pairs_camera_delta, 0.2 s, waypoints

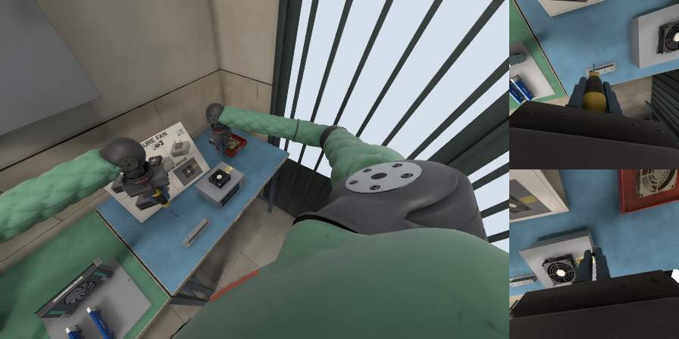R -163 -102 876, -1 63 77, 58 -62 52, 8. L -322 96 583, 0 63 77, 91 -33 27, 29. Base. Head -38 50. Camera 772, 0 -64 -77

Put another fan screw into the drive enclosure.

R: position x=-15 y=+29 z=-22 rotation rx=-0.3 ry=+0.0 rz=+0.0 grip=-3 | L: position x=+0 y=+0 z=+0 grip=-29 | base forward=+0 left=+0 turn_left=+0.0
